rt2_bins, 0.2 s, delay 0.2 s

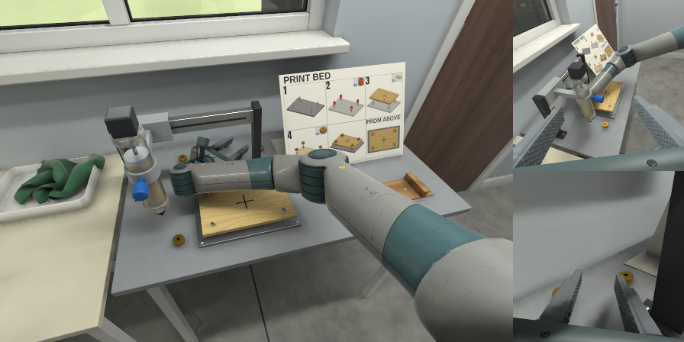R 797 -118 48, 72 -64 -25, -69 -70 -19, 51. L 402 311 391, 37 -82 -44, -91 -41 0, 110. Base. Head -14 44. Camera 134 -17 573, 70 -17 -70, -24 -97 0

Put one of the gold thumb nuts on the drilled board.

0 124 121 123 128 139 102 153 128 128 128 128 128 128 36 128 128 128 128 128
